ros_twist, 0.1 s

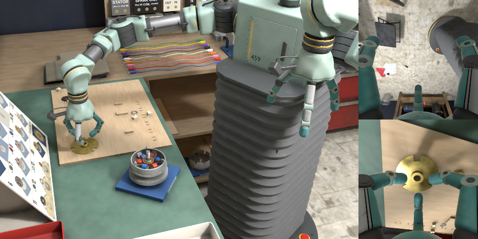R 571 -373 817, 0 0 -100, -71 -70 0, 42, tips 0 -30 134, 25 15 132, -25 15 133. L 401 272 1133, 0 0 -100, 0 -100 0, 142, tips 0 82 147, 71 -41 147, -71 -41 147. Base. Camera 1159 589 1601, -62 -57 -54, -68 73 2

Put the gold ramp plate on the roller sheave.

right_twist: {linear: {x: 0.000, y: 0.000, z: 0.000}, angular: {x: 0.00, y: 0.00, z: 0.00}}
right_gripper: {position: 0.044}
right_thumb: {thumb_x: 0.000, thumb_y: -0.011, thumb_z: -0.010}
right_index: {index_x: 0.011, index_y: 0.005, index_z: 0.010}
right_middle: {middle_x: 0.000, middle_y: 0.000, middle_z: 0.000}
left_twist: {linear: {x: 0.000, y: 0.000, z: 0.000}, angular: {x: 0.00, y: 0.00, z: 0.00}}
left_gripper: {position: 0.142}
left_thumb: {thumb_x: 0.000, thumb_y: 0.000, thumb_z: 0.000}
left_index: {index_x: 0.000, index_y: 0.000, index_z: 0.000}
left_middle: {middle_x: 0.000, middle_y: 0.000, middle_z: 0.000}
cmd_vel: {linear: {x: 0.000, y: 0.000}, angular: {z: 0.00}}
